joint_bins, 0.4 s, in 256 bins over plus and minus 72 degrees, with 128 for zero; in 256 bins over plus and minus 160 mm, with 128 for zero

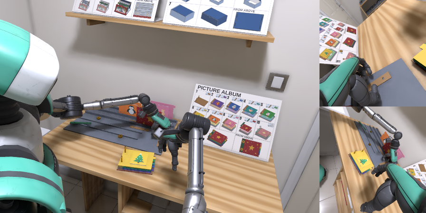R joints 75 27 -59 94 87 -79 -27, 482 19 168, -1 -2 -100, 6 100 -2, 86, tips 16 -4 124, 24 97 126, 6 97 125, -10 41 66, -21 39 60. L joints 50 46 -35 75 73 -63 -30, 609 306 27, 0 2 -100, -78 62 1, 17, tips 17 -24 106, 17 -70 108, 6 -44 74, -10 -40 65, -22 -39 59. Torso joints 241. Base. Camera 147 -502 679, 42 78 -45, 89 -44 8

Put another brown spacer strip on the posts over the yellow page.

128 128 128 128 128 128 128 227 128 128 128 128 128 128 128 128 128 128 128 128 128 128 128 126 127 128 126 128 130 127 47 128 128 128 128 128 128 128 128 128 128 128 128 128 128 128 128 128 128 128
